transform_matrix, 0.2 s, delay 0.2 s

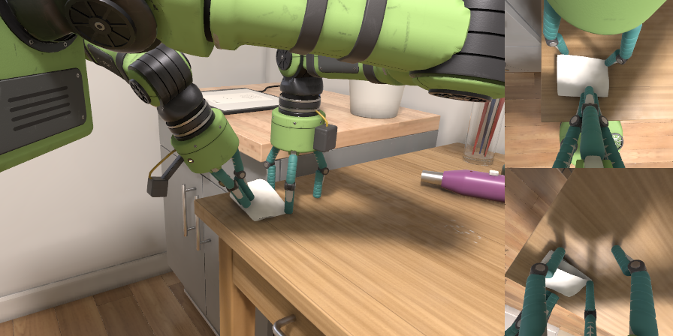R 367 -326 10, 5 3 -100, 53 -85 0, 78. L 304 -259 26, 36 -39 -85, -35 -90 27, 2. Camera -271 -408 286, 92 22 -33, 24 -97 1
right matrix: 0.849 0.526 0.046 0.367 0.525 -0.851 0.031 -0.326 0.056 -0.002 -0.998 0.010; gripper: 0.078
left matrix: 0.864 -0.352 0.359 0.304 -0.202 -0.897 -0.392 -0.259 0.460 0.266 -0.847 0.026; gripper: 0.002

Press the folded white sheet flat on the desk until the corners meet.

right matrix: 0.849 0.526 0.052 0.367 0.525 -0.851 0.030 -0.326 0.060 0.002 -0.998 0.008
left matrix: 0.869 -0.328 0.369 0.319 -0.179 -0.906 -0.383 -0.247 0.460 0.266 -0.847 0.022; gripper: 0.000
